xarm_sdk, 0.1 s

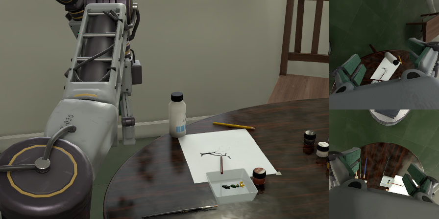R 500 84 255, 0 0 -100, 0 100 0, 112. L 513 529 238, 34 23 -91, 55 74 39, 112. Camera 448 -745 695, 15 89 -44, 98 -18 -2
right.set_servo_cartesian([500.1, 84.2, 254.9, -179.9, -0.1, -180.0])
right.set_gripper_position(849)
left.set_servo_cartesian([513.0, 529.3, 238.1, 156.8, 7.2, 140.6])
left.set_gripper_position(850)

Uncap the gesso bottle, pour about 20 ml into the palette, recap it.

right.set_servo_cartesian([500.2, 84.4, 255.1, -179.9, -0.1, -180.0])
left.set_servo_cartesian([531.5, 528.5, 216.0, 145.5, 1.8, 124.7])
